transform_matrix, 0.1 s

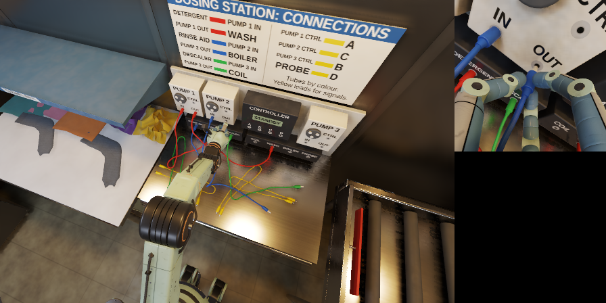R 726 114 1083, 93 14 -35, 19 -97 12, 11, tips 0 -14 146, 11 5 145, -12 8 145. Base. Camera 199 -141 1909, 44 20 -88, 38 -93 -2
matrix: 0.323 0.191 0.927 0.726 0.178 -0.974 0.139 0.114 0.930 0.120 -0.348 1.083; gripper: 0.011; thumb: 0.000 -0.014 0.146; index: 0.011 0.005 0.145; middle: -0.012 0.008 0.145
base: 0.000 0.000 0.000

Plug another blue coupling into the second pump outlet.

matrix: 0.323 0.191 0.927 0.726 0.178 -0.974 0.139 0.114 0.930 0.120 -0.349 1.083; gripper: 0.000; thumb: -0.001 -0.009 0.144; index: 0.009 0.004 0.144; middle: -0.006 0.001 0.141
